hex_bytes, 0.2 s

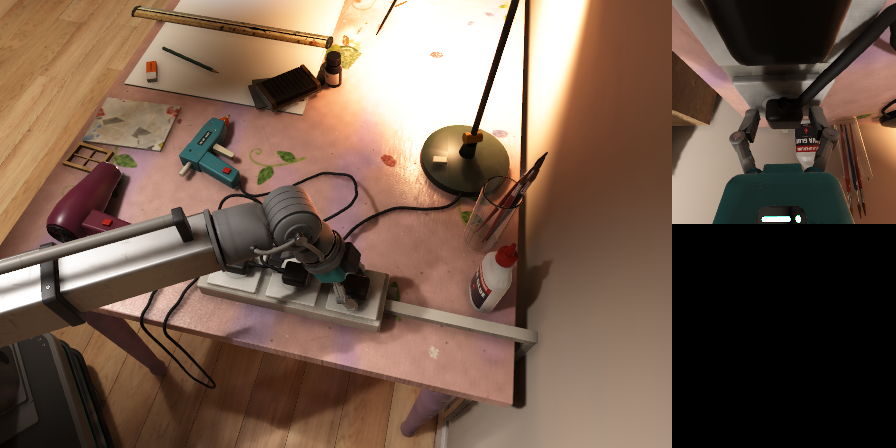R 39 702 326, 47 88 -10, 20 1 98, 54. Camera 761, 1 85 53, 100 -1 0

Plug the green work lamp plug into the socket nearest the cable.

7F98007F5800800800391
